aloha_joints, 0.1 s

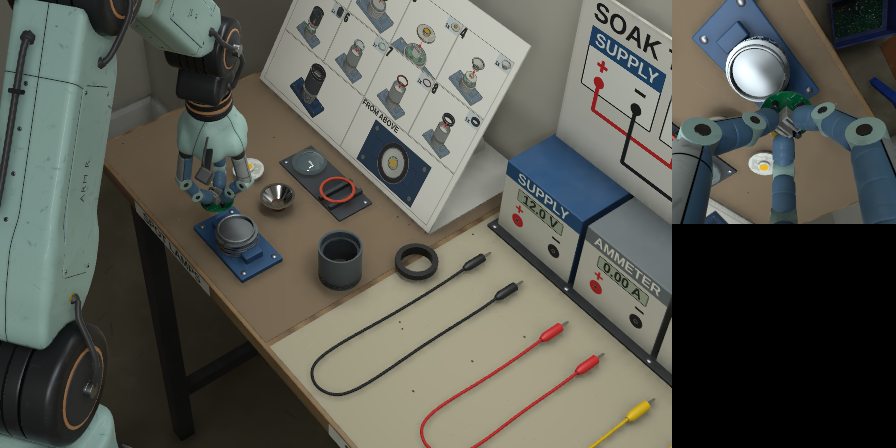R joints 8 24 111 2 37 -77, 437 -67 83, 0 0 -100, 39 92 0, 13, tips 0 -13 145, 14 8 146, -13 7 146. Torso joints 269. Base. Camera -595 -373 1169, 67 9 -73, 14 -99 0
[0.148, 0.423, 1.938, 0.041, 0.637, -1.350, 0.09, 0.000, -0.013, 0.145, 0.014, 0.008, 0.146, -0.013, 0.007, 0.146, 0.269, 0.000, 0.000, 0.000]

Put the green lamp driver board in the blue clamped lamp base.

[0.197, 0.409, 1.983, 0.050, 0.612, -1.322, 0.00, 0.000, -0.008, 0.143, 0.003, 0.003, 0.141, -0.002, 0.004, 0.140, 0.269, 0.000, 0.000, 0.000]
